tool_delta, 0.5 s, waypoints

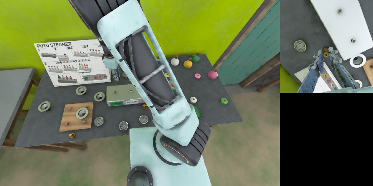R -148 591 464, -1 100 1, -15 1 -99, 17. Base. Head -4 60. Camera 1531, 0 87 50, 100 0 0

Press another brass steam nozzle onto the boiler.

R593561490499501501491
